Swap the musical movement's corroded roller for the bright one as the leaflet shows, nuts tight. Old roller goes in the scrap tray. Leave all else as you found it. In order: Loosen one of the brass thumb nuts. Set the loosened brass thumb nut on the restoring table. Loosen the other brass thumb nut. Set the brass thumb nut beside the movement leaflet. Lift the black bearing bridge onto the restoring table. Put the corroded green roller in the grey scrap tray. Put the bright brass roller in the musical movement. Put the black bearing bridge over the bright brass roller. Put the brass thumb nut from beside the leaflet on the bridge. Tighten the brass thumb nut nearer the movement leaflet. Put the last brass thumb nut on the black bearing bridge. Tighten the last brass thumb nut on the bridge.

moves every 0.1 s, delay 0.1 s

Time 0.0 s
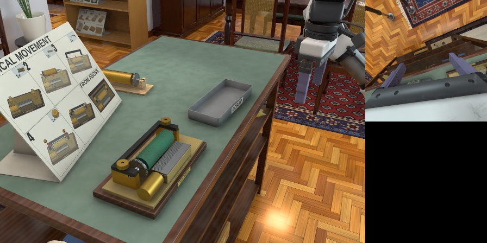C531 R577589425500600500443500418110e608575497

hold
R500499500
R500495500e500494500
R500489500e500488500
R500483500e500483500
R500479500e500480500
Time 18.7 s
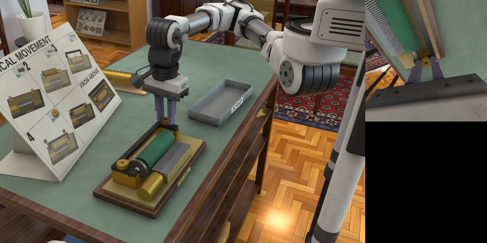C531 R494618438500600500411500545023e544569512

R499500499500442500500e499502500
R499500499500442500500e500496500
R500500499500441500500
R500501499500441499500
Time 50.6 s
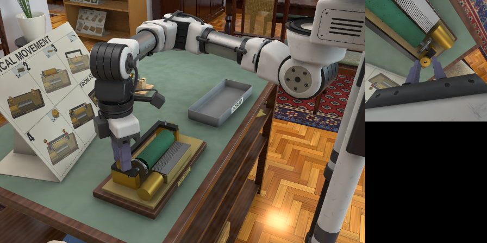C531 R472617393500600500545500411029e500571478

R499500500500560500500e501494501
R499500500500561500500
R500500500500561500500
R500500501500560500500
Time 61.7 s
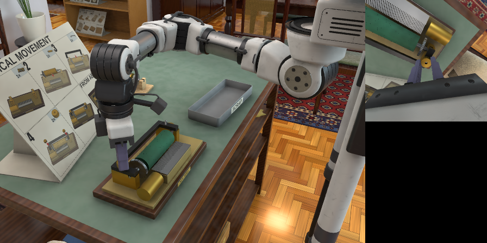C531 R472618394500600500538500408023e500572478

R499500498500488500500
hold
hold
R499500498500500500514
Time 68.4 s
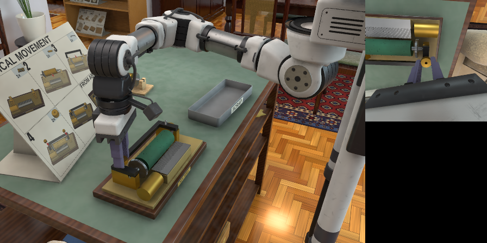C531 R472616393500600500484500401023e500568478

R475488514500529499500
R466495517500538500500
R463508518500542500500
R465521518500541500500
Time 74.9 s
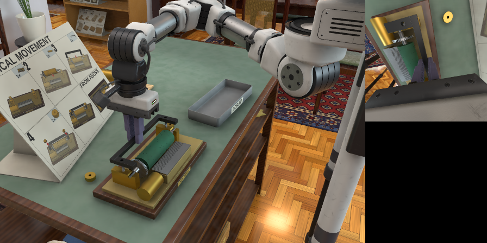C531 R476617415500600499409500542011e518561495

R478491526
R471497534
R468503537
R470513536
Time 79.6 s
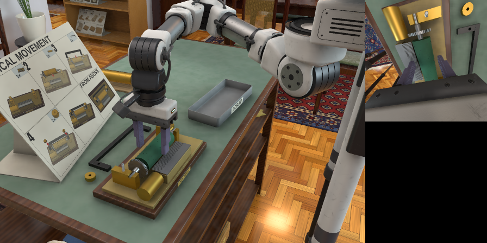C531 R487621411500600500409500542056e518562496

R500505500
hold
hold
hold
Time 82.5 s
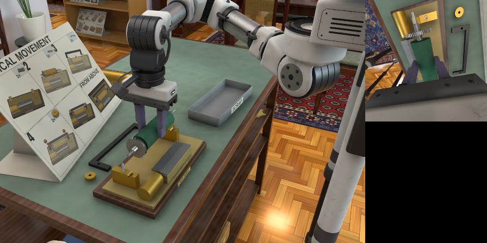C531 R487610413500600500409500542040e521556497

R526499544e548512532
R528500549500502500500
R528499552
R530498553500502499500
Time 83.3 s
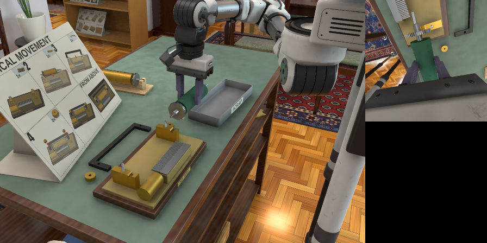C531 R509610450500600499411500546040e573566517

R531500552500502499500e574500487
R529501553501502499500e566498482
R528502552501502500500e560494477
R527504550500502500500e551502478
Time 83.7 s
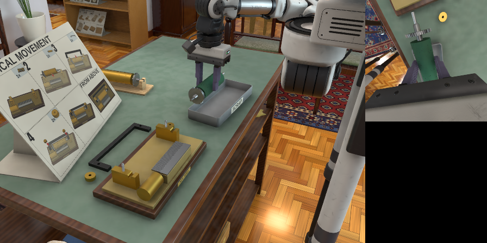C531 R524610475500600499413500549040e605566512

R525506546500502500500e539510481
R518511533e523514488
R510514520501501499500e514511494
R504509509
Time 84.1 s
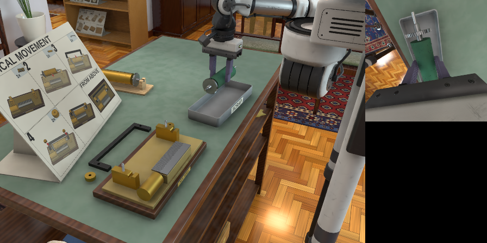C531 R534613493500600499414500551040e623569503

hold
hold
hold
R500509499
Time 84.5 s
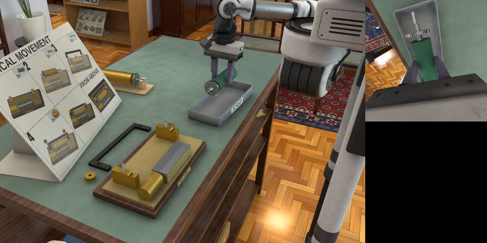C531 R535616496501600500415501552040e624570503

R500520499500499501500
R501527499
R501529499500500500500
R501524499
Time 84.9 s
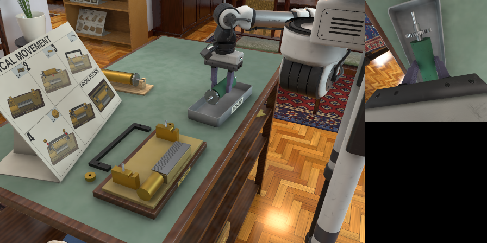C531 R535623496500600500414500551040e625574502

R500516499
R500510500
R500508500
R500504500
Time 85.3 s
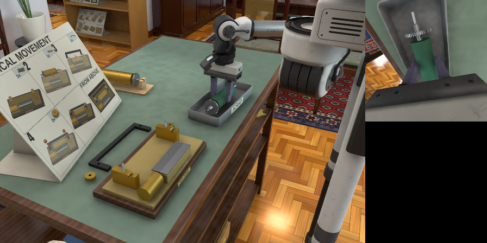C531 R536632495500600500414500551040e625578502

hold
hold
R500500500500500500515
hold
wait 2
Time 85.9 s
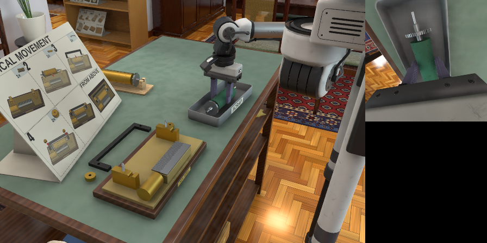C531 R536633495500600499414500551040e625579502

hold
hold
hold
hold
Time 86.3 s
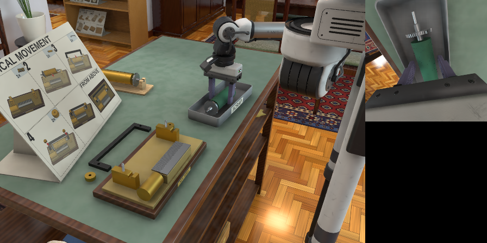C531 R536633495500600500414500551055e625579502

hold
R500489500
R500476501
R498467502500499500500
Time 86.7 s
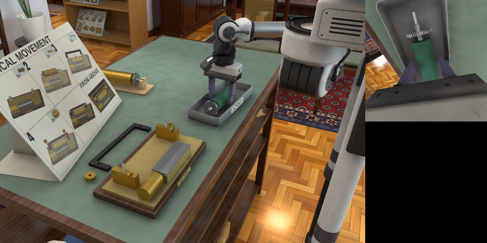C531 R536631495500600499414500551055e625578502

R494465503500497500500
R482471508500491500500
R470480513500484500500
R458490517500478500500
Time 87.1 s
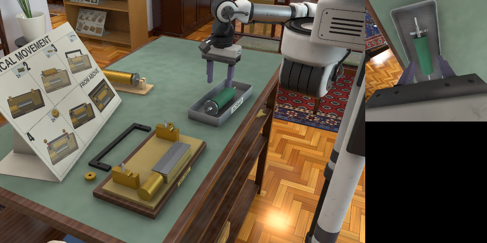C531 R532617497500600500411500546055e621571505

R452496519500475500500
R450499521500474500500
R449499523501474500500
R449500523501473500500
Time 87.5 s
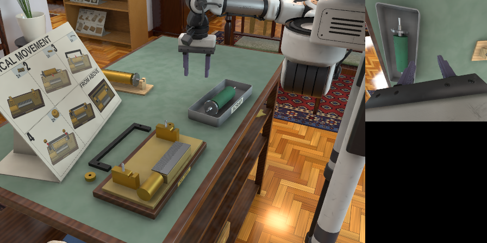C531 R513614505500600499401501512055e601569513

R448501522500473501500
R448502522500474501500
R448502522501474501500
R448501522501473501500
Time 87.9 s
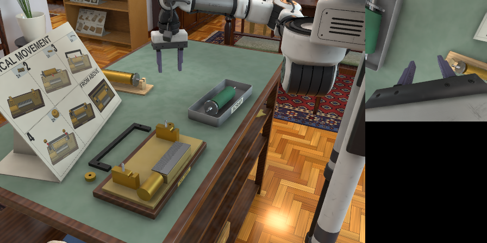C531 R491615515501600499404500473055e580570517

R448501522501473501500
R447501522501473500500
R447500522501474500500
R449500522501475501500
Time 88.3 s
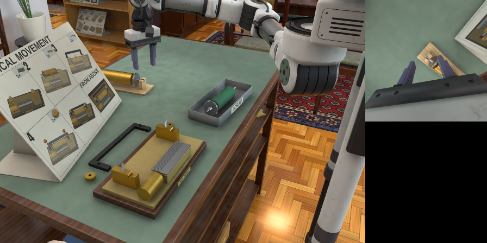C531 R468615524501600499422500438055e557569515

R454502520501477501500
R465502515501482501500
R476501511501487501500
R488500507
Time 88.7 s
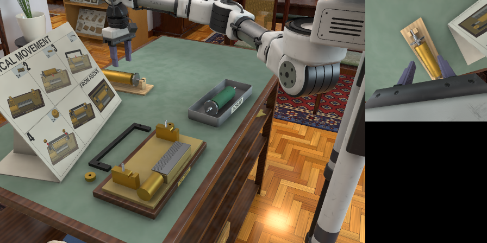C531 R449615532501600499446499416055e535569508

R496500503501498500500
hold
hold
hold
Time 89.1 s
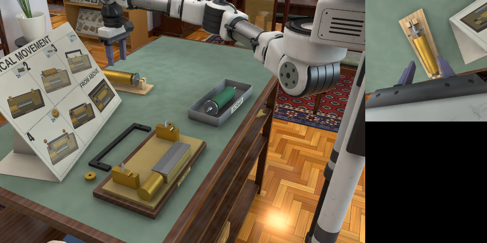C531 R446615534501600500451500413055e531568505

R500501499 B500499500
R499500497 B500497500
R497500496 B500494500
R496500494 B500492500
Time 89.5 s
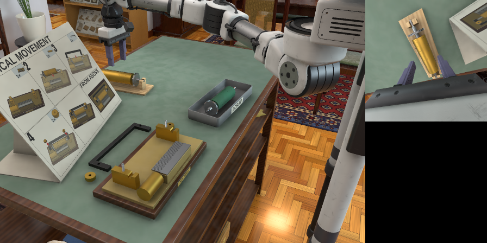C531 R446615534501600500451500413055e531568506

R496500492 B500491500
R496500490 B500490500
R495500489 B500488500
R494500488 B500486500
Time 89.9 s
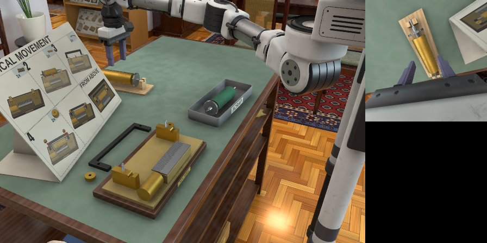C531 R446615534501600500451500413055e532568509

R494500487 B500485500
R493500486 B500484500
R493500486 B500484500
R493500486 B500484500
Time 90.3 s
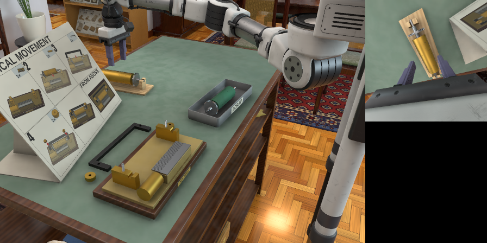C531 R446615534501600500451500413055e533568514

R493500486 B500484500
R493500486 B500485500
R494500487 B500485500
R494500488 B500486500
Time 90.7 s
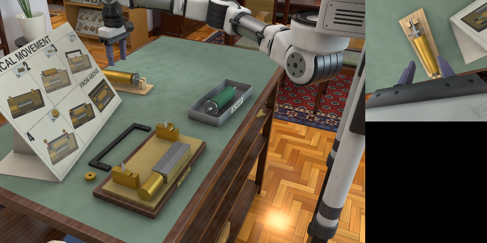C531 R446615534501600500451500413055e534568518

R494500489 B500487500
R495500491 B500489500
R496500492 B500491500
R497500493 B500493500
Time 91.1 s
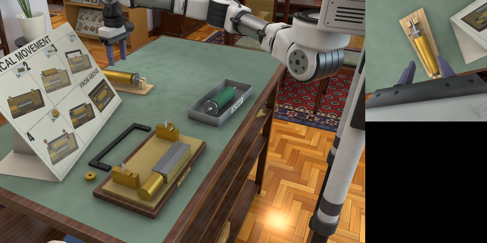C531 R446615535501600500451500413055e535568522

R498500495 B500495500
R499500497 B500497500
hold
hold
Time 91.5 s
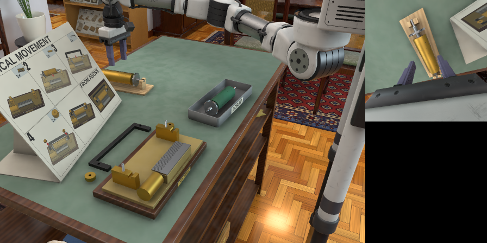C531 R446615534501600500451500413055e535568524

R500502500500499500500
R500510499500493500500
R501519498500488500500
R501522498500488500500
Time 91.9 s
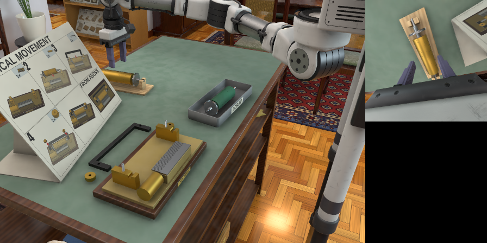C531 R446617534500600500455500411055e535569524

R500519500500491500500
R500518500
R500518500
R499515501
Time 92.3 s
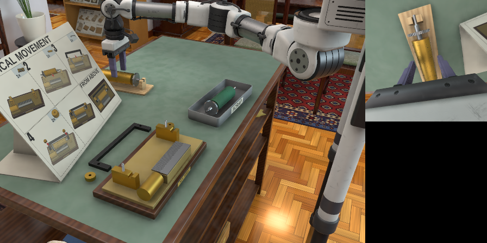C531 R446626534501600500467500406055e536573525

R500510501
R500505500
hold
hold
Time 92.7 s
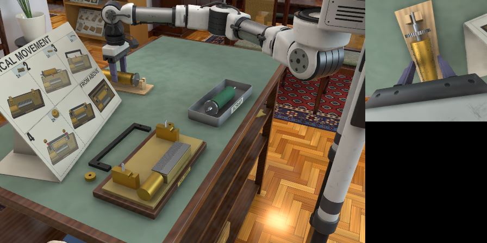C531 R446630534501600500467500406055e536576525

hold
R500500500500500500460
R500500500500500500460
R500500500500500500460
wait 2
R500500500500500500460
R500500499500500500490
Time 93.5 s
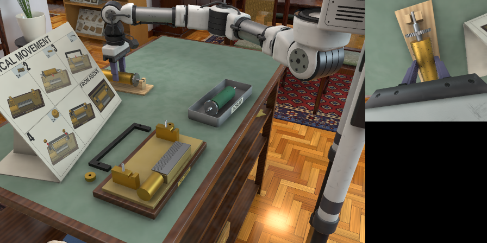C531 R446630534501600500467500406041e536576525

R500500499500500500490
R500500500500500500490
R500500500
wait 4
R500495500
R499490500500500501500
R499481500
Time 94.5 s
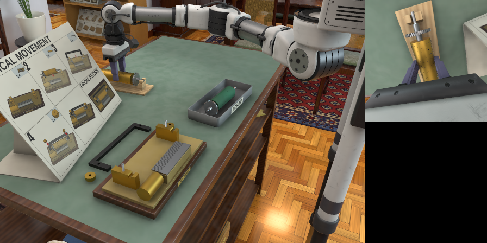C531 R446629534501600500467500406040e536575525

R499475500
R499474501
R499478500
R500487499
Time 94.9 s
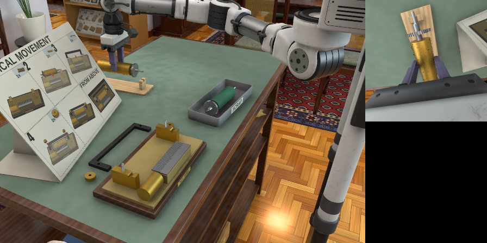C531 R446620534500600500467500406040e535571524

hold
R500499500
hold
R501497500
R503489496500502500500
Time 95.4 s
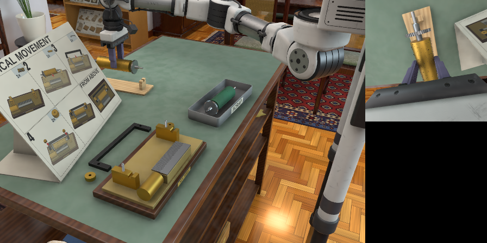C531 R446618534500600500467500406040e535569524

R506480489500506500500
R513480475500515500500
R521486461500524500500
R525494451500530500500
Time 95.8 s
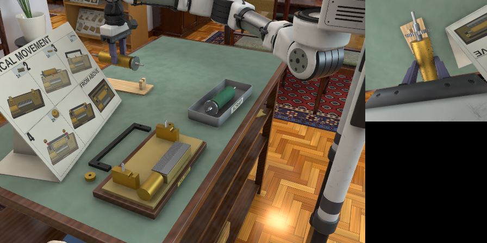C531 R450611526500600501452500412040e538566526

R526498448499532500500
R527499446499532500500
R527498446499533499500
R526498445499532499500
